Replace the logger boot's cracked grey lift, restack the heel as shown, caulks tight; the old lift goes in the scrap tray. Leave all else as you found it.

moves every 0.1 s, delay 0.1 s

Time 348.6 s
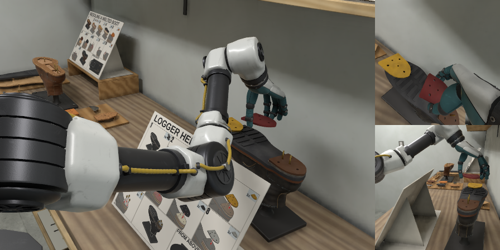C526 R555598455500600500576500566065t513508624i521590627m504587625r488604622l472604603e511586371

hold
B501500499
B506504494
B515511485
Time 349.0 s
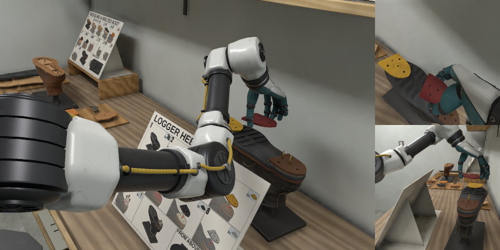C526 R556598455500600501576500565065t513508624i521590627m504587625r488604622l472604603e511585371

B526518474
B535523465
B540527461
B542528460
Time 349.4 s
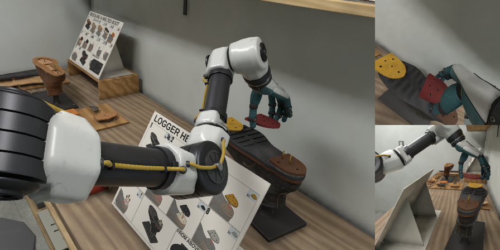C526 R558598454500600501581500559065t513508624i521590627m504587625r488604622l472604603e507586374

B540526462
B532521468
R502499496500500500500 B523515476
B512507488
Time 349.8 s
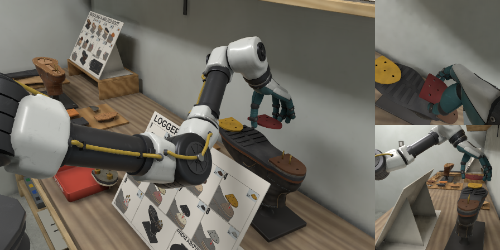C526 R560598454500600500586500550065t513508624i521590627m504587625r488604622l472604603e502585378

hold
hold
hold
hold
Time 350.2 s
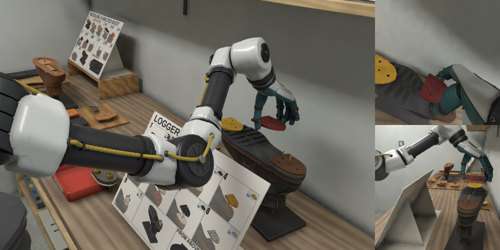C526 R562598452500600500587500549065t513508624i521590627m504587625r488604622l472604603e502586378

hold
hold
hold
hold
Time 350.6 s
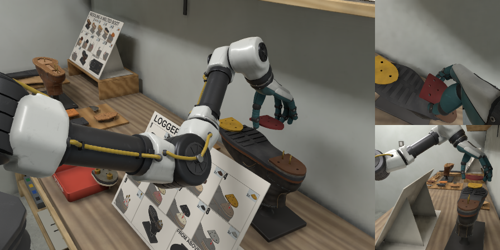C526 R561598453500600500587500549065t513508624i521590627m504587625r488604622l472604603e501586379

R496499503
R491500509501500500500
R483502520502500499500
R478503527
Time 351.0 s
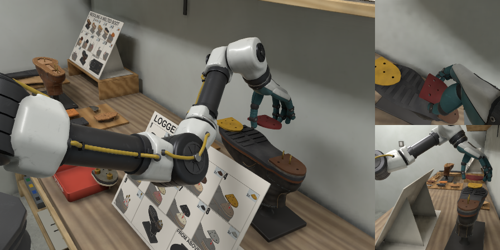C526 R559599455500600501587499549065t513508624i521590627m504587625r488604622l472604603e499586381

R474505533502501499500
R475505535503501498500
R476505535503500498500
R477505534503500499500
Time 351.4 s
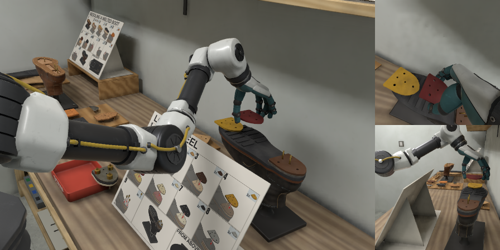C526 R550602469502600504587496549065t513508624i521590627m504587625r488604622l472604603e490586391

R479507530502501499500
R483511525502501499500
R487514519
R491515513
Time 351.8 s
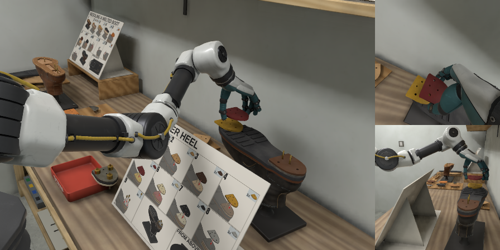C526 R542606482503600507588494548065t513508624i521590627m504587625r488604622l472604603e481584400

R494512507
R496507503
R498502501
hold
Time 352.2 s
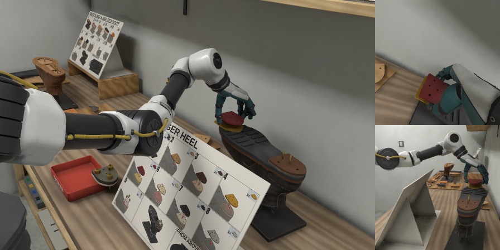C526 R540611485503600507588494548065t513508624i521590627m504587625r488604622l472604603e478583402

hold
hold
R499499499501500500500
R498502499
R499504499501501500500
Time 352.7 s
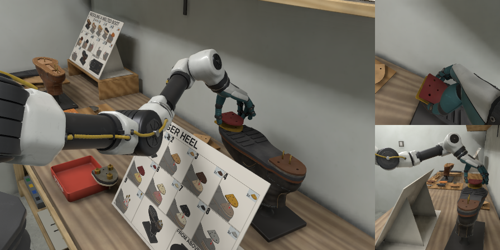C526 R540611485503600508588494548065t513508624i521590627m504587625r488604622l472604603e478583402

R498504499
R499503499
R498501499
R499499499
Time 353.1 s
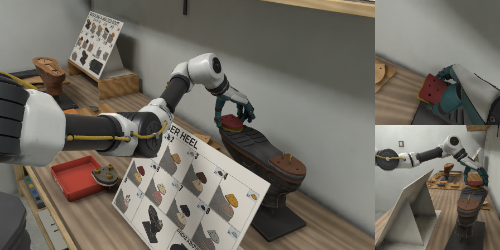C526 R540614486503600508588494547066t513508624i521590627m504587625r488604622l472604603e477584401

hold
hold
hold
Rt504501501i499505499m500504500r500501500
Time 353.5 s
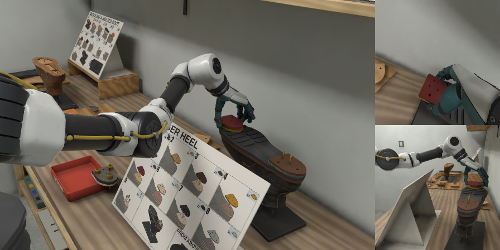C526 R540614486503600508588494547066t513508624i521590627m504587625r488604622l472604603e477584402

Rt503501501
Rm501504500r500501500
Rt501501501m500504500r500501500
Rt501501501m500504500r500501500
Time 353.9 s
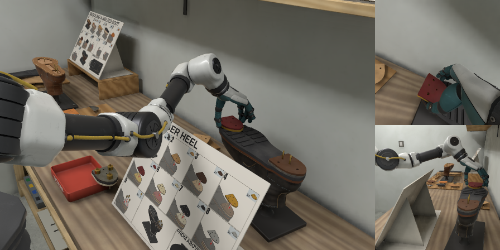C526 R540614486503600508588494547069t515508625i521595626m505591625r488605622l472604603e477584401

Rt501499501m500505500r500501500
Rm500505500
Rt501497500m500505500
Rt500495500m500504500
